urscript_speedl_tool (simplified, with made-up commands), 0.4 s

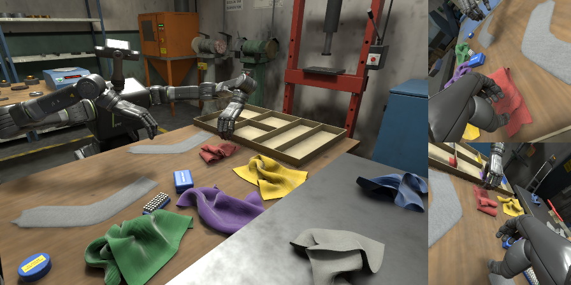R -252 338 801, 14 99 1, 99 -14 10, 45, tips 15 16 124, 21 77 126, 4 77 126, -13 78 122, -28 80 109. L 48 409 960, 2 100 -6, 71 3 71, 29, tips 14 -25 125, 21 -69 125, 4 -69 125, -13 -70 122, -28 -72 109. Base. Camera 1272, -1 42 91, 100 2 0

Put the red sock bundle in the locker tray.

right: speedl(in_tool([0.000, 0.000, 0.000, 0.00, 0.00, 0.00]), a=5)
right: rq_move(134)
right: set_thumb([0.000, 0.000, 0.000])
right: set_index([0.000, 0.000, 0.000])
right: set_middle([0.000, 0.000, 0.000])
right: set_ring([0.000, 0.000, 0.000])
right: set_little([0.000, 0.000, 0.000])
left: speedl(in_tool([0.000, 0.026, 0.036, 0.03, 0.08, -0.02]), a=5)
left: rq_move(176)
left: set_thumb([0.000, 0.000, 0.000])
left: set_index([0.000, 0.000, 0.000])
left: set_middle([0.000, 0.000, 0.000])
left: set_ring([0.000, 0.000, 0.000])
left: set_little([0.000, 0.000, 0.000])
set_base([0.000, 0.000, 0.000])
